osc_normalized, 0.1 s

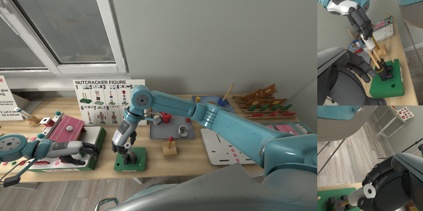R 305 52 193, 0 3 -100, -49 87 3, 20, tips 14 30 124, 24 65 125, 6 64 124. L 316 224 141, -21 -29 -93, -19 95 -25, 43, tips 15 -18 124, 24 -76 126, 7 -76 126. Base. Head -16 48. Camera 111 -22 624, 64 -18 -74, -28 -96 0

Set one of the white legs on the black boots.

[-0.002, 0.004, -0.032, -0.002, -0.006, 0.000, 0.91, 0.000, 0.000, 0.000, 0.000, 0.000, 0.000, 0.000, 0.000, 0.000, 0.000, 0.000, 0.000, 0.000, 0.000, 0.000, 0.11, 0.000, 0.000, 0.000, 0.000, 0.000, 0.000, 0.000, 0.000, 0.000, 0.000, 0.000, 0.000, 0.000, 0.000]
